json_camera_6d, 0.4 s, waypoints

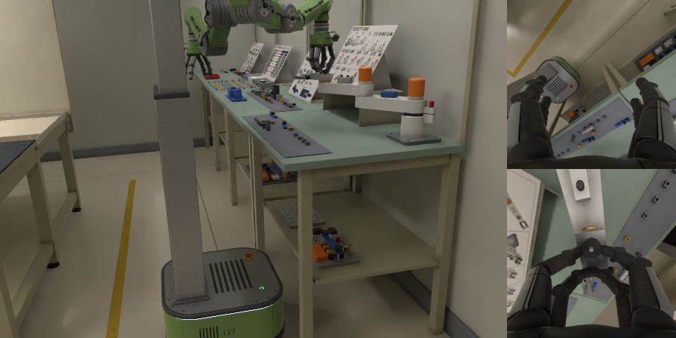R 274 -403 1809, 4 95 30, -78 22 -58, 22, tips 18 -18 146, 18 19 146, -18 4 145, -18 -5 145. L -257 -433 2065, 5 95 30, 52 -28 81, 126, tips 18 74 147, 18 -74 147, -18 -74 147, -18 74 147. Base. Camera 1196, -4 -95 -30
{"right": {"position": [0.274, -0.403, 1.809], "rotation": [0.621, 0.214, -0.754, -0.783, 0.220, -0.582], "gripper": 0.022, "thumb": [0.018, -0.018, 0.146], "index": [0.018, 0.019, 0.146], "middle": [-0.018, 0.004, 0.145], "ring": [-0.018, -0.005, 0.145]}, "left": {"position": [-0.257, -0.433, 2.065], "rotation": [-0.852, -0.118, 0.509, 0.521, -0.280, 0.806], "gripper": 0.126, "thumb": [0.018, 0.074, 0.147], "index": [0.018, -0.074, 0.147], "middle": [-0.018, -0.074, 0.147], "ring": [-0.018, 0.074, 0.147]}, "base": [0.000, 0.000, 0.000]}

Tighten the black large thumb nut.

{"right": {"position": [0.274, -0.404, 1.806], "rotation": [0.685, 0.189, -0.704, -0.727, 0.241, -0.643], "gripper": 0.013, "thumb": [0.018, -0.019, 0.146], "index": [0.018, 0.020, 0.146], "middle": [-0.018, 0.005, 0.145], "ring": [-0.018, -0.006, 0.145]}, "left": {"position": [-0.257, -0.434, 2.064], "rotation": [-0.852, -0.119, 0.509, 0.521, -0.281, 0.806], "gripper": 0.126, "thumb": [0.018, 0.074, 0.147], "index": [0.018, -0.074, 0.147], "middle": [-0.018, -0.074, 0.147], "ring": [-0.018, 0.074, 0.147]}, "base": [0.000, 0.000, 0.000]}
